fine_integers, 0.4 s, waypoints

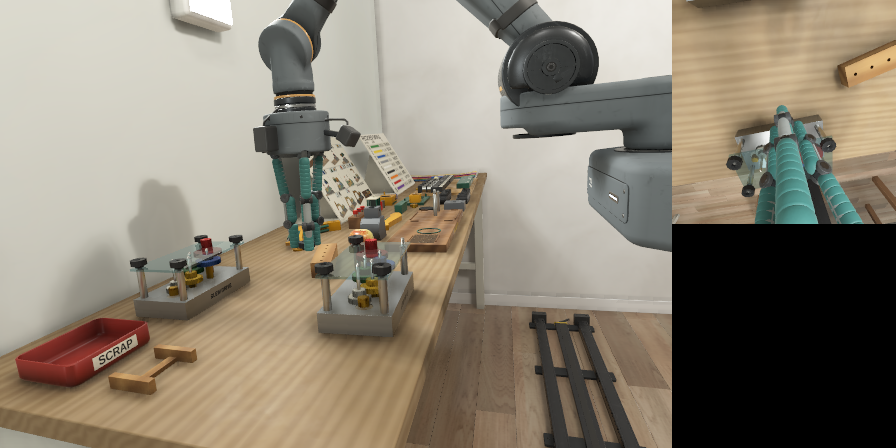R 564 5 906, 2 1 -100, 57 -82 0, 24. Base. Camera 268 638 1062, 35 -92 -19, -94 -34 -8
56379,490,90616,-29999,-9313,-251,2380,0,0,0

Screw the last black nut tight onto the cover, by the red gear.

48102,-3614,93685,-26171,-17313,27,33,0,-39,1
